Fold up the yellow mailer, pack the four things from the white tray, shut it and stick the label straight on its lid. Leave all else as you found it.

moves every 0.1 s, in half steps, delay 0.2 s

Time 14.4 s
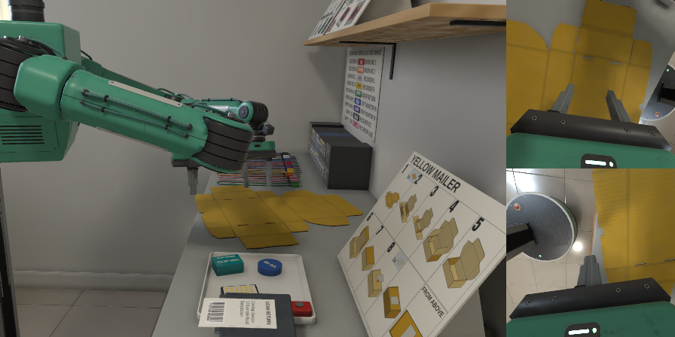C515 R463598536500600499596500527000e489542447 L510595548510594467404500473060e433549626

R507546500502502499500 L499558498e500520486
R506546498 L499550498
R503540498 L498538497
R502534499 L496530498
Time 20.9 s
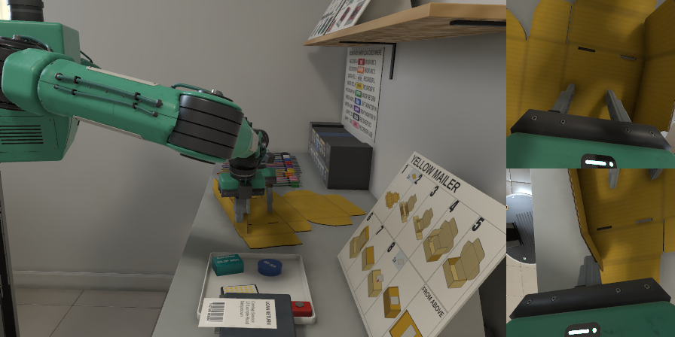C515 R498606511494598517596501527000e485529413 L511614547510594466404500473058e432557623

R526500541
R519500549e516498551
R511502547
R500506540
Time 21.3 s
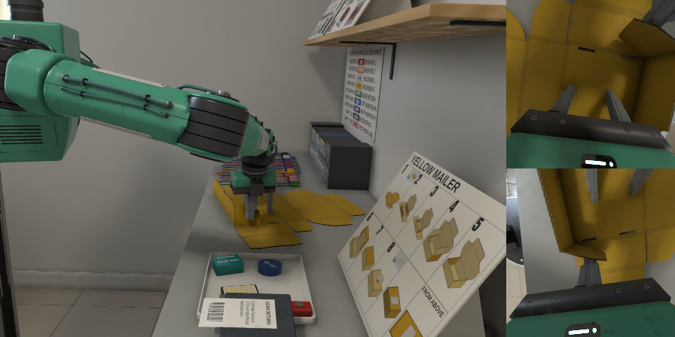C515 R505607520495599516596501527000e488529423 L511614547510594466404500473058e432557623

R489510535
R484512534
R480512532
R475512532
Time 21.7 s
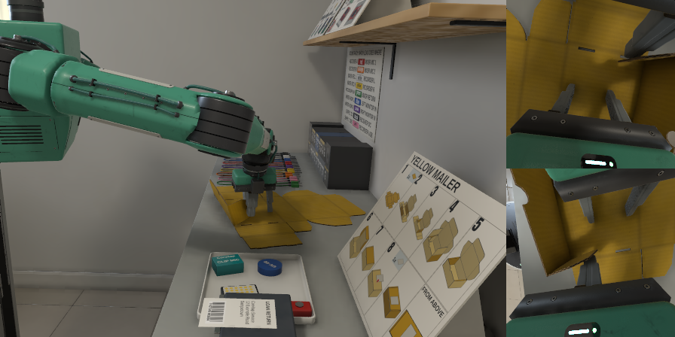C515 R504609528495599516596501527000e489531431 L511614547510594466404500473058e432557623

R472510527
R469504522
R471502514
R475500509
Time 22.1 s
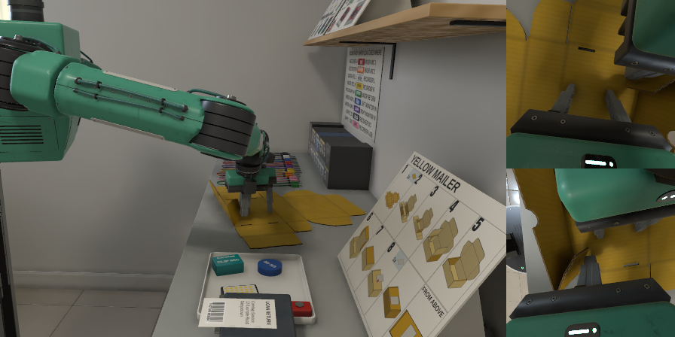C515 R499611533495599516596500527000e490533435 L511614547510594466404500473058e432557623

R491496508
R514490510
R537484517e504492521 L494506499
R549480526e506488532 L500484500
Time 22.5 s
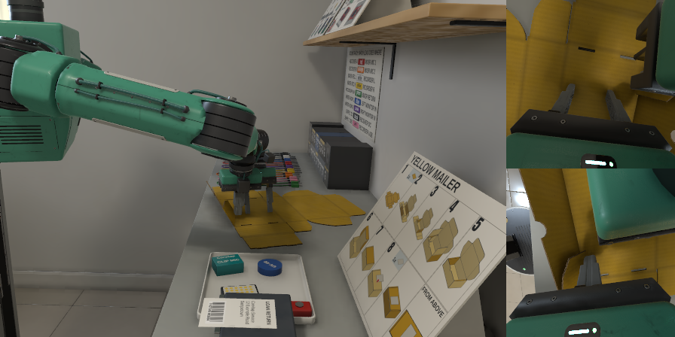C515 R496610536495599516596500527000e490533437 L511614547510594466404500473058e432557623

R548480527502500499514e505492535 L494460513501494502489
R533488522503500501510e503498527 L476438537502484506500
R521496515503500501521 L455430559501474509478
R530504510503502501500 L442420570499470510500
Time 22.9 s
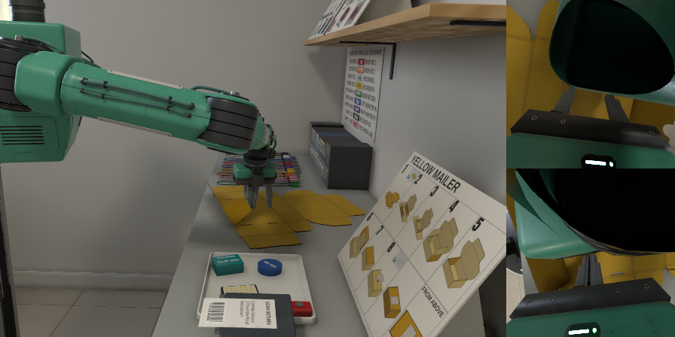C515 R505607541495598517596500528011e491531442 L511610550510594467405499469048e432556624

R541508509503506505524 L431420574501464509486
R526504519 L429432578500454512500e438468574
R526500519504502502515 L425454569501446516493e437474566
R528498518506500501500 L426478556502440518500
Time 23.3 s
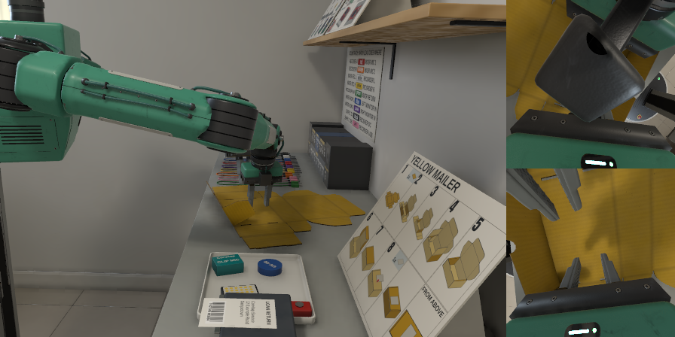C515 R511607544495598520596500527038e491532445 L499595564509595470416491446018e424550637

R531500519506500501515 L426494544503438519497
R531504519506500501500 L428496540505438518500
R525514517506500501506 L429498538505438518494
R519524512 L428504529503438519500
